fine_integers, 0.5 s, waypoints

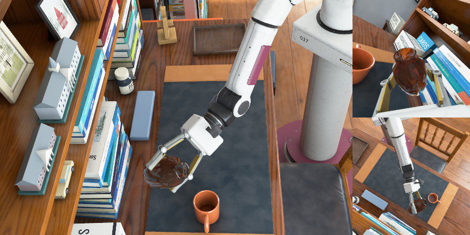R 862 62 112, 96 2 -28, 24 -58 78, 81. Camera 1201 670 1143, -36 -54 -76, -75 65 -10
86227,6223,11161,19074,10023,14490,8110

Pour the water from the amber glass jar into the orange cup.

87668,8006,11147,17921,11016,14081,7132
